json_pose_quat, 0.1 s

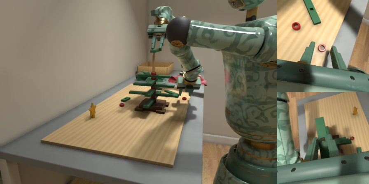R 488 -38 296, 12 67 -74, 98 -19 -1, 23. L 334 -159 53, 5 -68 -73, -100 -6 -1, 40. Base. Camera 467 888 341, 11 -96 -26, -99 -11 0
{"right": {"position": [0.488, -0.038, 0.296], "rotation": [0.236, -0.721, -0.589, -0.277], "gripper": 0.023}, "left": {"position": [0.334, -0.159, 0.053], "rotation": [0.245, 0.676, -0.640, 0.270], "gripper": 0.040}, "base": [0.000, 0.000, 0.000]}

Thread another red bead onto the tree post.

{"right": {"position": [0.497, -0.031, 0.292], "rotation": [0.235, -0.722, -0.589, -0.279], "gripper": 0.000}, "left": {"position": [0.335, -0.165, 0.040], "rotation": [0.245, 0.677, -0.640, 0.270]}}
